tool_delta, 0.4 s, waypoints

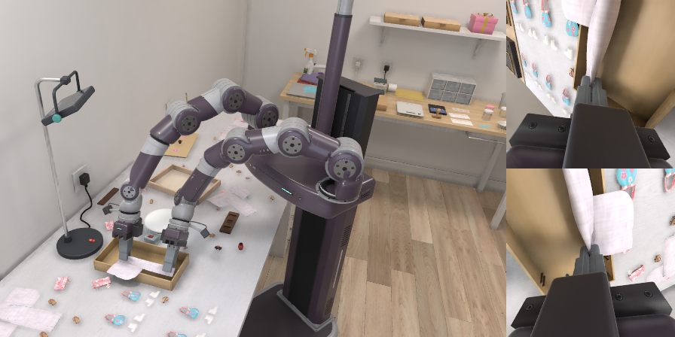R -343 933 985, -9 94 -32, -27 -33 -90, 5. L -198 939 947, -17 76 -63, 20 65 73, 6. Base. Camera 986, 4 51 86, 100 -7 0

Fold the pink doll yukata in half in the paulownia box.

R499490505501500503495 L500514505502500500501 B501500500
